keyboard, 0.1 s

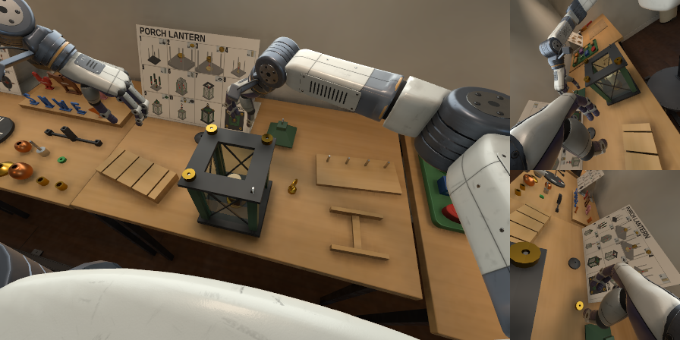R -37 433 484, 1 100 0, -70 1 71, 42, tips 15 18 125, 24 75 125, 6 75 125, -10 40 66, -22 40 59. L -293 348 386, 0 100 0, -100 0 -1, 44, tips 15 -17 124, 24 -77 125, 6 -76 125, -10 -40 66, -21 -39 59. Base. Head 14 55. Camera 1351, 0 82 57, 100 0 0

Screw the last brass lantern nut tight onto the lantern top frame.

R> d2 f23 w9 q4 x1 L> x1
